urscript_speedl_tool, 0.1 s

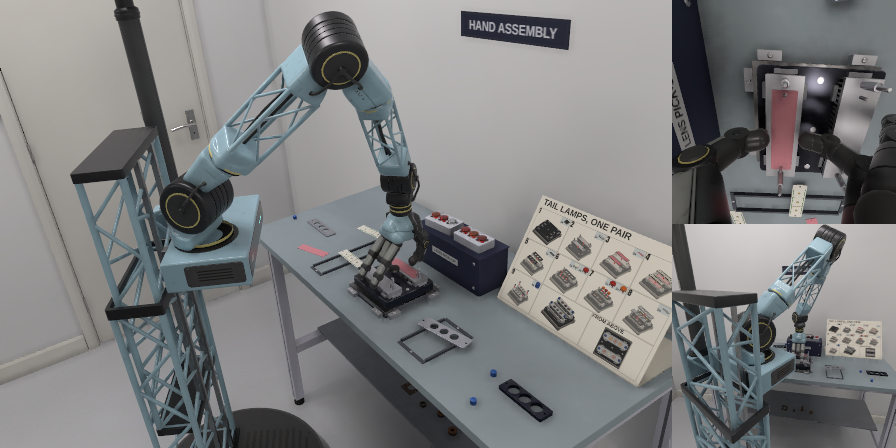R 107 871 1391, 1 100 0, -86 1 -51, 35, tips 0 -30 158, 30 124 157, 0 28 160, -30 124 157. Base. Camera 936, -5 46 89, 99 10 0

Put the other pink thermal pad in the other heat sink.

speedl(in_tool([0.000, -0.001, -0.038, 0.00, 0.00, 0.00]), a=5)
rq_move(196)
set_thumb([0.000, -0.012, -0.001])
set_index([0.000, 0.001, -0.012])
set_middle([0.000, 0.000, 0.000])
set_ring([0.000, 0.000, 0.000])
set_base([0.000, 0.000, 0.00])
